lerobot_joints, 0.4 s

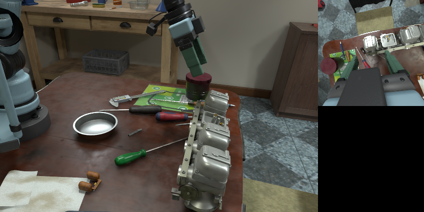R joints 30 18 99 -8 64 19, 435 -280 219, 31 -33 -89, -73 -68 -1, 80. Camera 26 -741 424, 47 74 -48, 85 -52 3
{"j1.pos": 29.8, "j2.pos": 17.9, "j3.pos": 98.7, "j4.pos": -8.1, "j5.pos": 64.2, "j6.pos": 19.1, "grip.pos": 85}

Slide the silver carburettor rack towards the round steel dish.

{"j1.pos": 31.1, "j2.pos": 23.0, "j3.pos": 104.9, "j4.pos": -7.8, "j5.pos": 62.4, "j6.pos": 16.2, "grip.pos": 85}
